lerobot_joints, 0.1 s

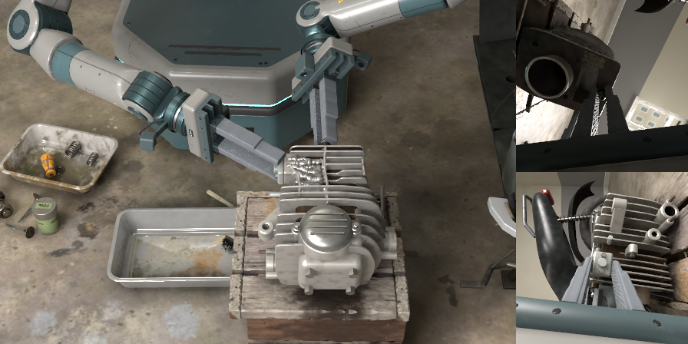R joints 42 16 -58 87 68 -15 74, 704 157 417, 48 87 -10, -18 -1 -98, 34. L joints 78 43 -121 127 -20 -93 -124, 655 234 431, 98 8 -18, 12 51 85, 13. Torso joints 205. Camera 1623 243 1313, -71 -9 -70, -9 100 -3
{"right_j1.pos": 42.2, "right_j2.pos": 15.7, "right_j3.pos": -58.5, "right_j4.pos": 87.1, "right_j5.pos": 67.8, "right_j6.pos": -15.4, "right_j7.pos": 74.1, "right_grip.pos": 27, "left_j1.pos": 78.3, "left_j2.pos": 43.2, "left_j3.pos": -121.3, "left_j4.pos": 126.8, "left_j5.pos": -19.9, "left_j6.pos": -93.1, "left_j7.pos": -124.3, "left_grip.pos": 10, "t1.pos": 205.0}

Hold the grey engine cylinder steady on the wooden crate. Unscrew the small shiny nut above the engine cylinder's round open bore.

{"right_j1.pos": 42.1, "right_j2.pos": 15.7, "right_j3.pos": -58.4, "right_j4.pos": 87.0, "right_j5.pos": 67.6, "right_j6.pos": -15.4, "right_j7.pos": 74.1, "right_grip.pos": 18, "left_j1.pos": 70.2, "left_j2.pos": 46.7, "left_j3.pos": -110.3, "left_j4.pos": 127.3, "left_j5.pos": -22.0, "left_j6.pos": -89.2, "left_j7.pos": -96.7, "left_grip.pos": 0, "t1.pos": 204.3}
